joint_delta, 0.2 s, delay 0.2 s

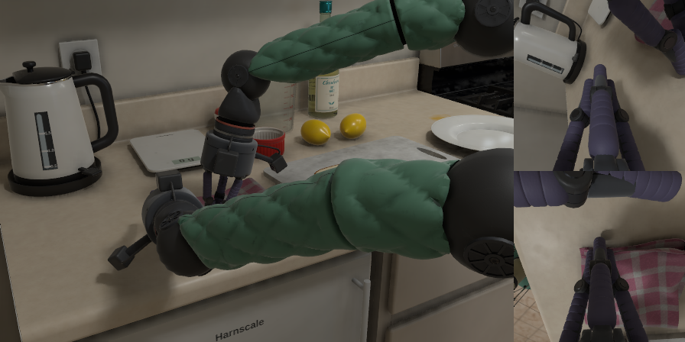R joints 4 53 30 28 -9 58 -77, 757 -185 19, 20 20 -96, 95 -27 14, 9. L joints -7 73 33 16 84 38 -149, 830 -153 67, 56 -80 -21, -77 -41 -49, 13. Torso joints 276. Camera 446 543 443, 28 -88 -39, -95 -30 -2

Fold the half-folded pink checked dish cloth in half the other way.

R502504498499501500498496 L500500500500500500500500
